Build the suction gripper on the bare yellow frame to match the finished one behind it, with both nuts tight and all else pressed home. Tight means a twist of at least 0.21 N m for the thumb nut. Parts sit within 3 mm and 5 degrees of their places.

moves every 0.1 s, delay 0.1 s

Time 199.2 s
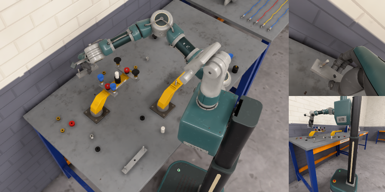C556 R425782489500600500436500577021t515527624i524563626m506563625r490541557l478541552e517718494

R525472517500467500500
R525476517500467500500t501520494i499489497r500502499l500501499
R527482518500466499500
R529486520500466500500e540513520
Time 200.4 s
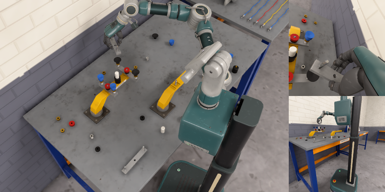C556 R459767514500600500406500465021t514527624i525563626m507563626r490543556l478542551e561729518

hold
hold
B499500500
B494501500
B484504500
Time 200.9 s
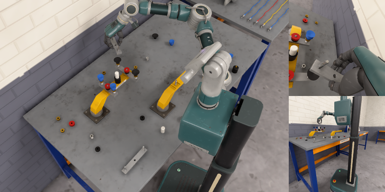C556 R459767514500600500406500466021t514527624i525563626m507563626r490543556l478542551e561729518

B473507500
B461510500
B452512500
Rt504521494m499490496 B445514500
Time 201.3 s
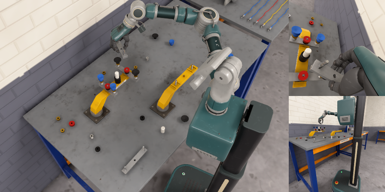C556 R469767505500600500406500466021t514527624i525563626m507563626r490543556l478542551e570729511

B440515500
B436516500
R500500499 B434516500
B435516500
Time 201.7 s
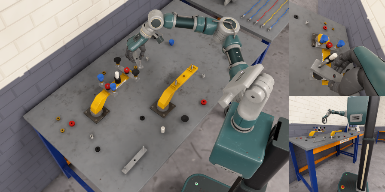C556 R489767488500600500406500466021t515527625i525563626m506563626r490543556l478542551e589729494

B438515501
B444514501
B450513500
B459511500
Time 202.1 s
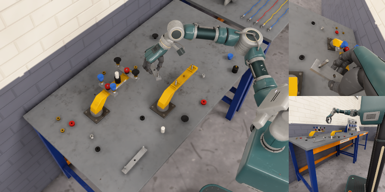C556 R510767470500600500406500465021t515527625i525563626m506563626r490543556l478542551e609729476

B468508500
B479505500
B490502500
hold
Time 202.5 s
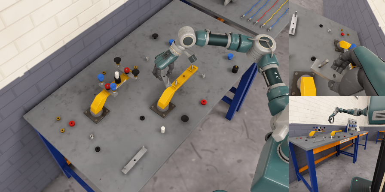C556 R520767462500600500406500466021t515527625i525563626m506563626r490543556l478542551e621729466

hold
hold
hold
hold
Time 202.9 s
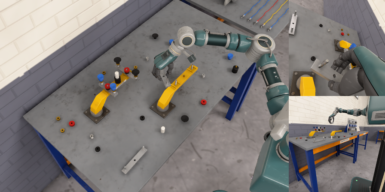C556 R518768462500600500406500465021t515527625i525563626m506563626r490543556l478542551e621729466

hold
hold
hold
hold
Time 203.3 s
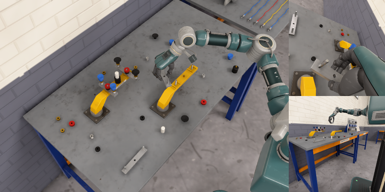C556 R519767462500600500406500465021t515527625i525563626m506563626r490543556l478542551e621729466

hold
R506502502500497500500
R513506508500492500500t502521494m500491496
R521511514500485500500
R525514518500479500500
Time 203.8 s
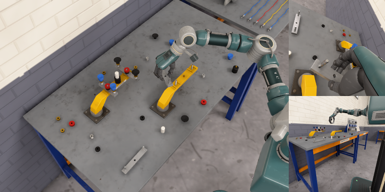C556 R522769465500600500409500458021t515527625i525563626m506563625r490543556l478542551e623732467

R527516520500475501500
R527516519500475501500
R522512515500482500500
R515508510501489499500
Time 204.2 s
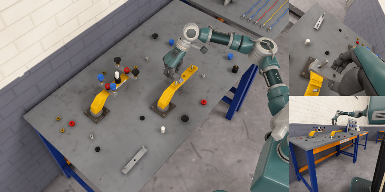C556 R534776473499600500429499430021t515527625i525563626m507563625r490543556l478542551e625737467

R508504504501495499500
hold
R501499499500500500500
hold
hold
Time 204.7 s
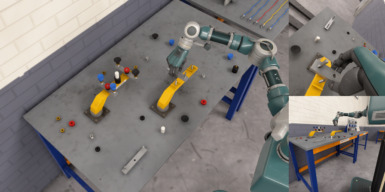C556 R536778476500600500433500425021t515527625i525563626m507563625r490543556l478542551e625737467

R500507498e499501500
R500515498e500502500
R500519499
R500518499
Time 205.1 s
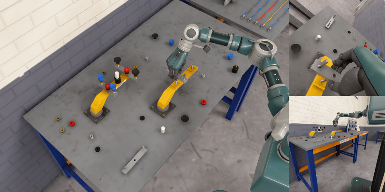C556 R536783476500600500433500425021t515527625i525563626m507563625r490543556l478542551e625738467

R500515499501501500500
R500510498
R500505498
R500501498500500501500
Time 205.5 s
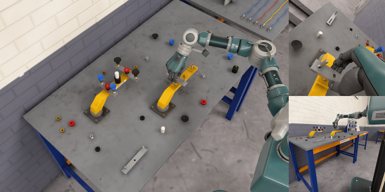C556 R536788476500600501433501426021t515527625i525563626m507563625r490543556l478542551e625740468

hold
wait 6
R500499498
R500500498
R500502499
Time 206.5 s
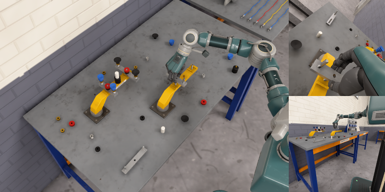C556 R536789476499600501433500426021t515527625i525563626m507563625r490543556l478542551e626740468

R501503499
R501503498
R501502498
hold
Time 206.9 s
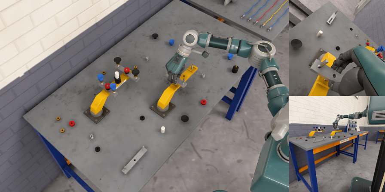C556 R536790476499600500433500426021t515527625i525563626m507563625r490543556l478542551e626740468

hold
hold
R500503498
R500507498
R501509498
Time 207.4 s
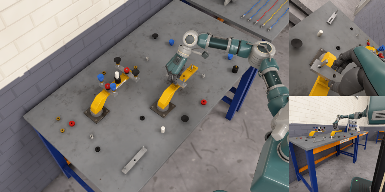C556 R536792476499600501433500426021t515527625i525563626m507563625r490543556l478542551e626741468

R501508499
R501508499
R500508498
R500507498
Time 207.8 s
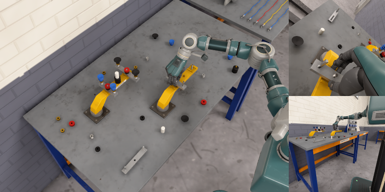C556 R536796476499600500433500426021t515527625i525563626m507563625r490543556l478542551e626742468

R500504498
hold
R501501498
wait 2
R501502499t501511497i499494498m500496498
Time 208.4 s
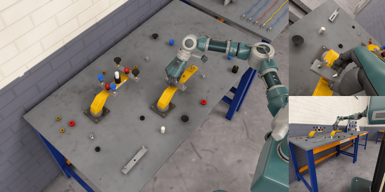C556 R536797476499600500433500426021t515527625i524562626m507563625r490543556l478542551e625743468

Rt501500500i500499500m500499500
Rt500499500i500501500m500501500
Rt500499500i500502500m500502500
Rt500499500i500503500m500503500
